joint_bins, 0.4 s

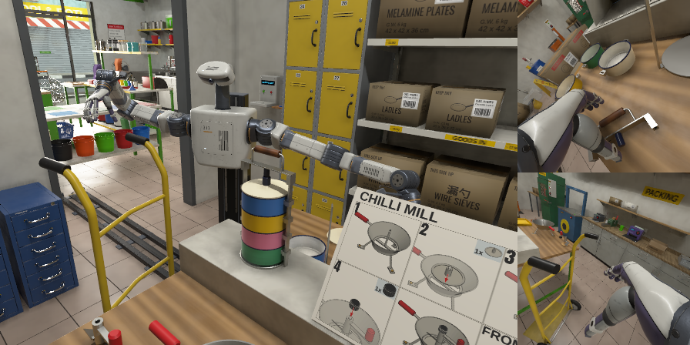R joints 72 106 -31 119 115 -70 31, 384 -384 366, 20 36 -91, 98 -4 20, 96, tips 15 -12 123, 21 106 124, 4 106 125, -13 107 122, -28 104 102. L joints 58 70 -36 31 74 -56 -15, 503 821 56, 2 0 -100, -85 -53 -2, 96, tips 15 9 124, 21 -103 125, 4 -102 125, -13 -103 121, -28 -101 104. Torso joints 614. Base. Camera 1512 574 638, -91 -24 -34, -27 96 2

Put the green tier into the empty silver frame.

128 128 128 128 128 128 128 255 128 128 128 128 128 128 128 128 128 128 128 128 128 128 128 129 127 128 127 127 127 126 254 128 128 128 128 128 128 128 128 128 128 128 128 128 128 128 128 128 128 128
